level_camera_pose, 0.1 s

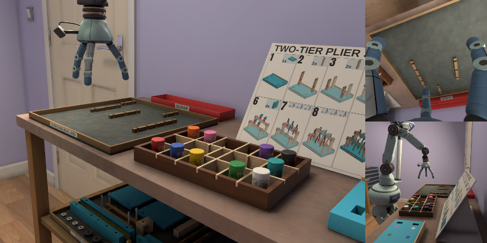R -231 121 891, 1 100 -1, 2 1 100, 142, tips 0 -82 147, 71 41 147, -71 41 147. Base. Camera 280, 1 26 97, 100 -4 0
R442530473501600499502501600142t500500500i500500500m500500500 B500500500

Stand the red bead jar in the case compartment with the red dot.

R436529479500600500501500600142i501500500m501500500
